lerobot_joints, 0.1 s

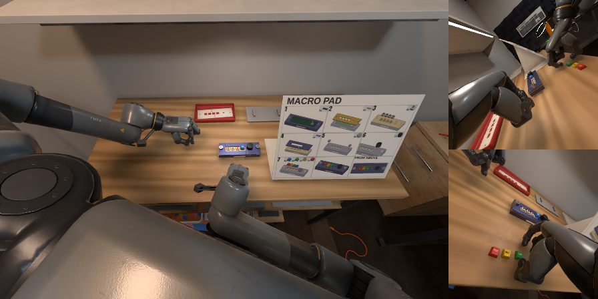R joints 21 16 -79 115 -13 -96 80, 354 89 13, 0 0 -100, 100 8 0, 15, tips 17 25 108, 26 68 109, 6 44 75, -13 40 67. L joints 69 97 -122 112 27 36 31, 450 286 58, 19 -36 -91, -43 81 -41, 0, tips 34 -48 86, 23 -37 119, 6 -44 75, -13 -40 67. Torso joints 634. Head 22 56. Camera 116 27 597, 52 21 -83, 37 -93 0
{"right_j1.pos": 21.3, "right_j2.pos": 16.2, "right_j3.pos": -78.8, "right_j4.pos": 114.7, "right_j5.pos": -13.3, "right_j6.pos": -95.6, "right_j7.pos": 79.7, "right_grip.pos": 15, "right_thumb_x.pos": 17.5, "right_thumb_y.pos": 24.7, "right_thumb_z.pos": 107.6, "right_index_x.pos": 25.9, "right_index_y.pos": 67.9, "right_index_z.pos": 108.6, "right_middle_x.pos": 5.6, "right_middle_y.pos": 43.7, "right_middle_z.pos": 74.7, "right_ring_x.pos": -13.1, "right_ring_y.pos": 40.5, "right_ring_z.pos": 66.5, "left_j1.pos": 68.7, "left_j2.pos": 97.2, "left_j3.pos": -122.1, "left_j4.pos": 111.7, "left_j5.pos": 27.0, "left_j6.pos": 35.9, "left_j7.pos": 31.0, "left_grip.pos": 0, "left_thumb_x.pos": 34.5, "left_thumb_y.pos": -47.8, "left_thumb_z.pos": 86.2, "left_index_x.pos": 22.6, "left_index_y.pos": -36.7, "left_index_z.pos": 119.2, "left_middle_x.pos": 5.6, "left_middle_y.pos": -43.6, "left_middle_z.pos": 75.1, "left_ring_x.pos": -13.1, "left_ring_y.pos": -40.0, "left_ring_z.pos": 66.9, "t1.pos": 634.4, "pan.pos": 21.9, "tilt.pos": 56.0}

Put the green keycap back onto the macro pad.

{"right_j1.pos": 20.8, "right_j2.pos": 16.4, "right_j3.pos": -79.2, "right_j4.pos": 113.8, "right_j5.pos": -13.7, "right_j6.pos": -94.4, "right_j7.pos": 80.1, "right_grip.pos": 15, "right_thumb_x.pos": 17.5, "right_thumb_y.pos": 24.6, "right_thumb_z.pos": 107.7, "right_index_x.pos": 25.8, "right_index_y.pos": 68.0, "right_index_z.pos": 108.6, "right_middle_x.pos": 5.6, "right_middle_y.pos": 43.7, "right_middle_z.pos": 74.8, "right_ring_x.pos": -13.3, "right_ring_y.pos": 40.4, "right_ring_z.pos": 66.0, "left_j1.pos": 68.7, "left_j2.pos": 97.2, "left_j3.pos": -122.1, "left_j4.pos": 111.7, "left_j5.pos": 27.0, "left_j6.pos": 35.9, "left_j7.pos": 31.0, "left_grip.pos": 0, "left_thumb_x.pos": 25.6, "left_thumb_y.pos": -45.8, "left_thumb_z.pos": 81.5, "left_index_x.pos": 23.6, "left_index_y.pos": -46.6, "left_index_z.pos": 124.2, "left_middle_x.pos": 5.6, "left_middle_y.pos": -43.8, "left_middle_z.pos": 75.2, "left_ring_x.pos": -13.0, "left_ring_y.pos": -40.0, "left_ring_z.pos": 66.8, "t1.pos": 634.4, "pan.pos": 21.9, "tilt.pos": 56.0}
